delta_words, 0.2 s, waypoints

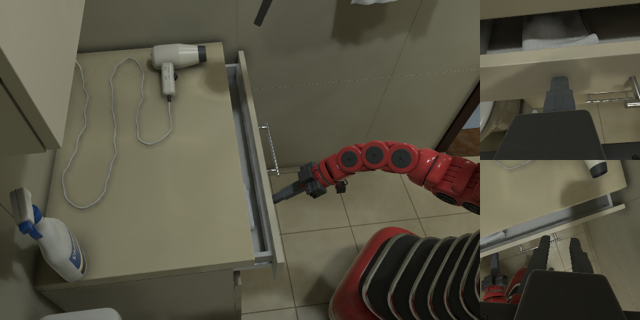R 48 578 815, -30 95 9, 29 0 96, 26. L 94 943 538, -76 64 -10, -12 0 99, 0. Camera 992, 0 82 58, 100 0 0

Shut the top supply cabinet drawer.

R right 0 tipaway 0 L left 55 up 1 near 8 tipaway 0 open 1
